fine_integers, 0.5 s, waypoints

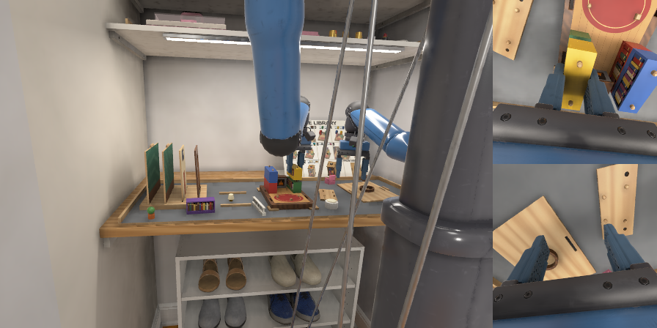R 451 -191 92, -1 0 -100, 37 93 0, 75. L 500 3 105, 0 0 -100, 1 100 0, 29. Base. Camera -384 322 328, 96 -15 -22, -15 -99 2
45069,-19116,9215,-5948,-30783,58,7515,50044,300,10483,-220,-31414,-16,2917,0,0,0

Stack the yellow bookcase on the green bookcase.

45065,-19119,9218,-5940,-30796,57,7515,50001,316,10188,-227,-31415,-19,2453,-13,-3,-3
